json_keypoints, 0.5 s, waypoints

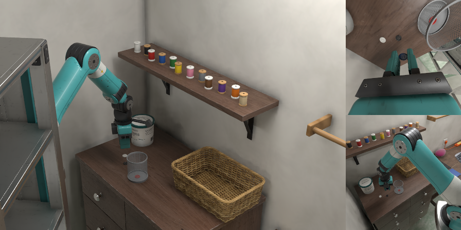R 648 -315 111, 1 0 -100, -95 -30 -1, 21. Camera -990 -671 1159, 87 9 -48, 10 -100 0
{"arm": {"points": [646.8, -314.8, 231.3, 666.9, -308.8, 111.4, 628.2, -321.0, 111.2]}}

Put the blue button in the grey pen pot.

{"arm": {"points": [573.4, -377.9, 244.3, 583.2, -374.9, 124.4, 563.8, -380.9, 124.3]}}
